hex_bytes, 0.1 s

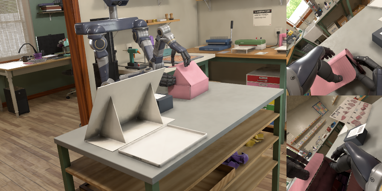R 154 406 1801, 92 7 -38, -38 0 -92, 11, tips 16 32 125, 21 58 124, 5 58 125, -12 57 122, -24 56 109. L 195 334 1848, 1 100 -1, -75 1 66, 79, tips 15 -1 124, 21 -95 126, 4 -95 125, -13 -95 121, -28 -96 107. Base. Camera 1385, -2 27 96, 100 9 0

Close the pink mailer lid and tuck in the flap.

800800800800800800C4D8008008007FF80680D8008008007FF82B80080080080080080080080080080031B800800800800800800800800800800800800800800800800800800
